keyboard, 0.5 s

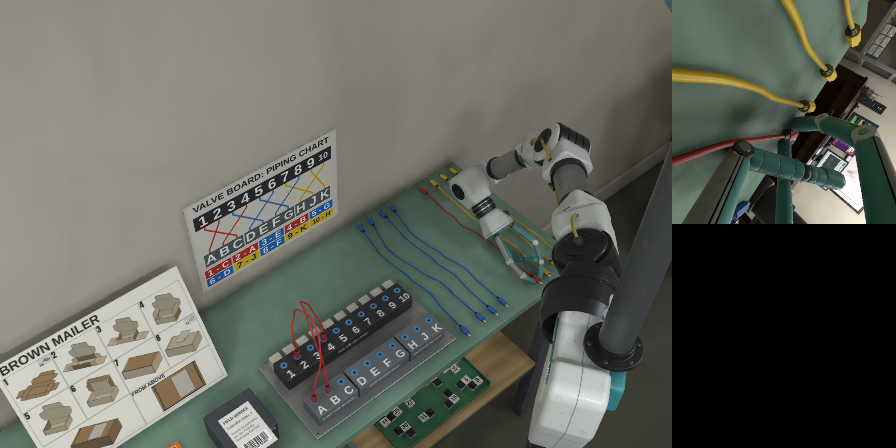R 478 1562 1222, 55 49 -67, 31 -87 -38, 42, tips 0 54 154, 12 7 200, -12 7 200. Base. Camera 1565, -1 74 67, 100 2 0

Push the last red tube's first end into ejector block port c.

> x17 index -6 -3 -1 middle 6 -4 -2
